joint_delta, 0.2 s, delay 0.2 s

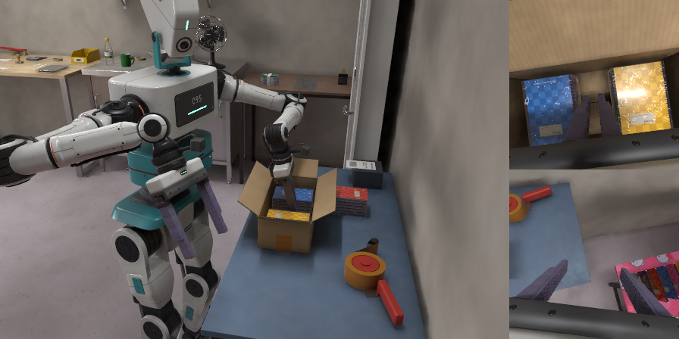R joints 79 91 -64 128 -100 81 42, 430 -400 256, 47 -5 -88, -9 -100 1, 103. L joints 71 35 -87 117 -122 92 98, 426 126 72, 24 7 -97, 28 -96 0, 16. Torso joints 409. Base. Camera 867 -1040 773, -41 81 -42, 89 45 1

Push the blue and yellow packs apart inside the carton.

L492501494497489492499540 B500500500
